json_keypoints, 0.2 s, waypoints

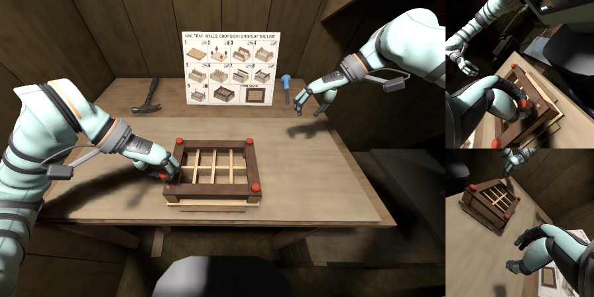R 515 -240 185, 0 0 -100, 17 99 0, 32, tips 13 17 104, 20 61 105, 5 61 105. L 332 141 144, 2 -1 -100, -3 100 -1, 14, tips 12 -26 104, 20 -52 106, 5 -55 105. Base. Head 1 42. Camera 154 0 459, 63 1 -77, 1 -100 0
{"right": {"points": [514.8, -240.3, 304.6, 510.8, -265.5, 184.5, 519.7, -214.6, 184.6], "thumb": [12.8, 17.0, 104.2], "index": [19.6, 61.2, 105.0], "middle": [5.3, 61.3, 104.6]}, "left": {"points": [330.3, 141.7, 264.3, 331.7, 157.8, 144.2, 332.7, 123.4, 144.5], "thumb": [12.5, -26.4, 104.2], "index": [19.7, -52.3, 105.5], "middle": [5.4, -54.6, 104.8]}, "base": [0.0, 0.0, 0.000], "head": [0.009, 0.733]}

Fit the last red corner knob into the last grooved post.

{"right": {"points": [515.3, -240.1, 304.6, 511.3, -265.4, 184.5, 520.2, -214.3, 184.6], "thumb": [12.9, 16.5, 104.2], "middle": [5.2, 60.7, 104.6]}, "left": {"points": [322.3, 139.4, 252.4, 321.5, 148.9, 132.3, 321.6, 128.9, 132.4], "thumb": [13.5, -35.6, 101.1], "index": [19.4, -48.6, 103.8], "middle": [5.2, -50.4, 103.8]}, "base": [0.2, 0.0, 0.000], "head": [0.011, 0.733]}
